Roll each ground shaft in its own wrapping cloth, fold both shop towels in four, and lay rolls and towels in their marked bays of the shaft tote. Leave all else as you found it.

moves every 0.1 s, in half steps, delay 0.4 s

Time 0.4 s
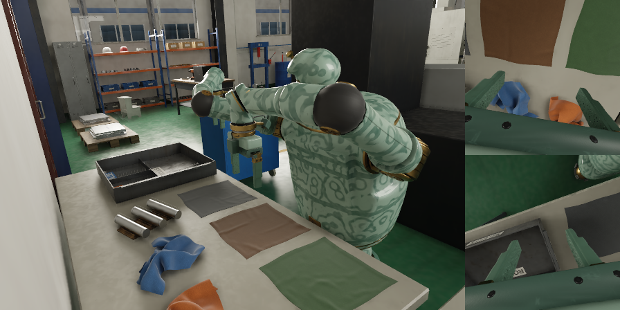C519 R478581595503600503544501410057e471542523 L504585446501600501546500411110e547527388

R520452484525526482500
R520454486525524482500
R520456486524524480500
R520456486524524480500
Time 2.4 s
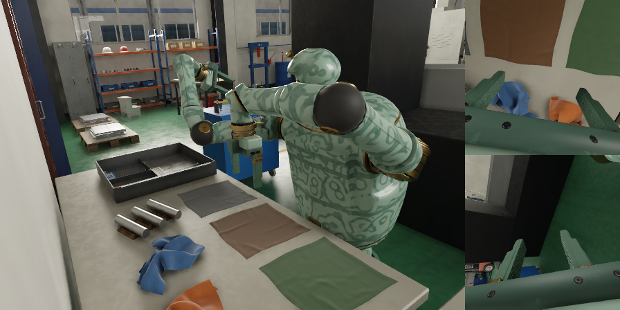C519 R497535573580547538489574434054e469566511 L504585446501600501546500411110e547527388

R509472451524528489500
R507476450526530490500
R503480447526530490500
R500484444525532493500
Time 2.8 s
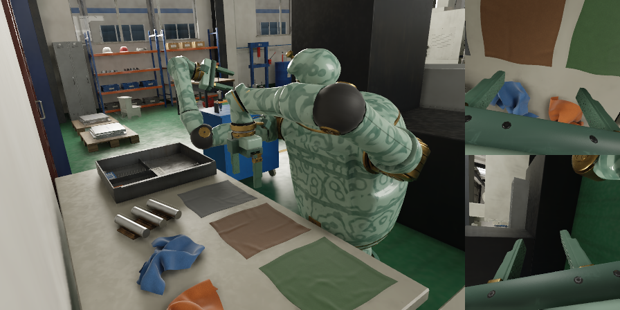C519 R498528564590531529486586451054e469570513 L504585446501600501546500411110e547527388

R499488442523532493500
R499492442524532495500
R497496441525532497500
R493500443523532498500
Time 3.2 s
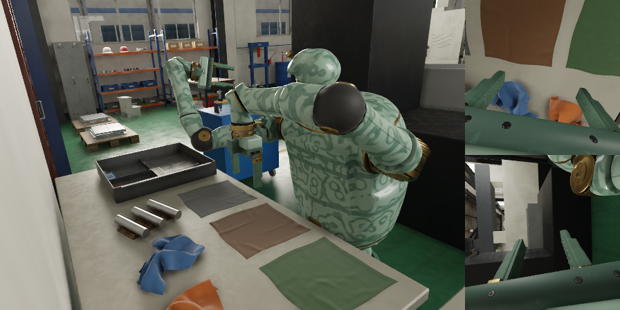C519 R499523553597520514484594471054e469573515 L504585446501600501546500411110e547527388

R489504444523532500500e493522550
R487510445524532501500e493528576
R485516446524532501500e495526592
R482522447525532503500e500520601
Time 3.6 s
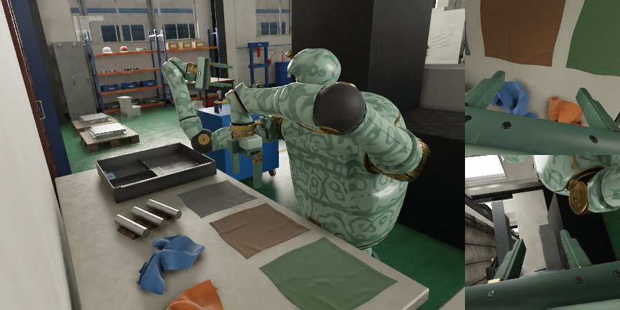C519 R498522540599516495483598493054e468576518 L504585446501600501546500411110e547527388

R480526448523532504500e505510601
R477530451524532506500e509500602
R474534454524532508500e513490594
R470538456524532508500e515484589
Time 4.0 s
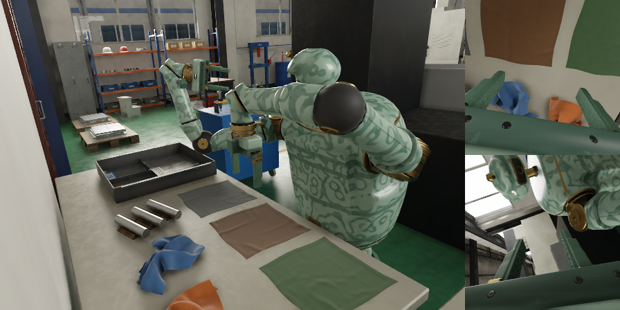C519 R495524529595519476484598514054e467581532 L504585446501600501546500411110e547527388

R470540460524530508500e518478579
R467544464524530508500e519474572
R464546469525530510500e519474559
R462550474525530510500e514480542
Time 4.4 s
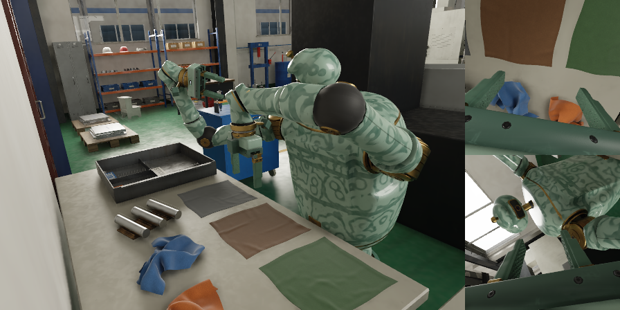C519 R489531518587528460486593535054e468581551 L504585446501600501546500411110e547527388

R459552477528530511500
R458554480528530511500
R457554482526528511500
R456556487526528511500
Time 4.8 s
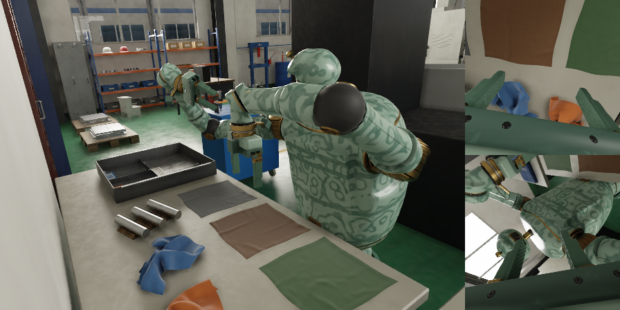C519 R482541511576541450490584554054e472577566 L504585446501600501546500411110e547527388

R455558489528528511500
R456558491528528511500
R454560492528526511500
R455560494528526511500
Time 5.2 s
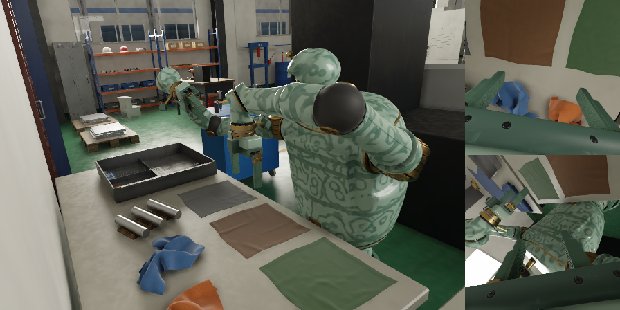C519 R472552507562556445498571570054e474574571 L504585446501600501546500411110e547527388

R454562496530526510500
R452560499530526510500
R450560498528526511500
R452560497528526511500
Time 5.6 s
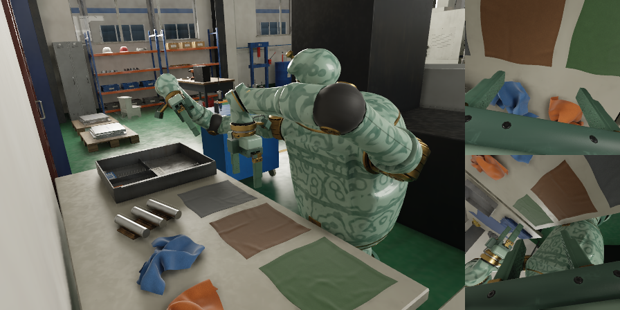C519 R462566505547571447508556583054e475573573 L504585446501600501546500411110e547527388

R452562499530526510500
R452560499530526510500
R452558499528526513500
R452558499528526513500
